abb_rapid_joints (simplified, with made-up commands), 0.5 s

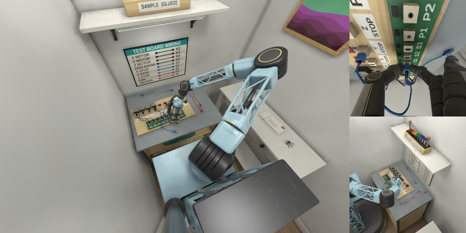R joints 65 67 61 124 136 -38 22, 539 8 78, -8 54 -84, -100 -4 8, 10, tips 0 -20 176, 30 103 173, 0 13 176, -30 94 177. Torso joints 613. Base. Camera 5 177 900, 50 -20 -84, -37 -93 0
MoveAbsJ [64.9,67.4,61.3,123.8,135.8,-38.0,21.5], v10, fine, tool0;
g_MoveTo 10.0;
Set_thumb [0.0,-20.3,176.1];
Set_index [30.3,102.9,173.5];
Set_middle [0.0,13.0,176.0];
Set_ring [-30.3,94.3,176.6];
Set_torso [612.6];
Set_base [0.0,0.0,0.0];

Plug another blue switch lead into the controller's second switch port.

MoveAbsJ [66.0,67.7,60.8,125.0,134.0,-35.7,20.4], v10, fine, tool0;
g_MoveTo 0.0;
Set_thumb [0.0,-13.5,173.6];
Set_index [30.3,108.1,170.5];
Set_middle [0.0,2.6,171.6];
Set_ring [-30.3,94.2,176.7];
Set_base [0.1,-0.1,0.0];
